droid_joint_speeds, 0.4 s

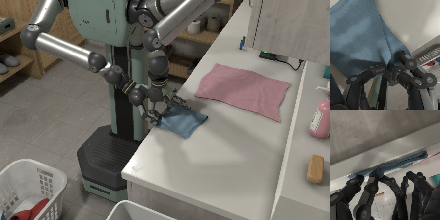R joints 82 -14 -100 82 -23 -6 14, 365 424 929, -5 84 -53, -96 11 26, 81, tips 0 -50 145, 23 103 129, 0 49 146, -23 103 129. L joints -20 124 6 126 -63 17 -87, 375 429 927, -7 6 -100, 72 -69 -10, 0, tips 0 12 146, 23 -104 128, 0 -4 141, -23 -105 127. Torso joints 679. Camera 1322 825 1759, -73 -30 -62, -40 92 3

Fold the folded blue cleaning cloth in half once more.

[0.00, 0.00, 0.00, 0.00, 0.00, 0.00, 0.00, 0.34, 0.000, 0.000, 0.000, 0.000, 0.000, 0.000, 0.000, 0.000, 0.000, 0.000, 0.000, 0.000, 0.00, 0.00, 0.01, 0.02, -0.01, 0.00, 0.06, 1.00, 0.000, 0.000, 0.000, 0.000, 0.000, 0.000, 0.000, 0.000, 0.000, 0.000, 0.000, 0.000, 0.000]
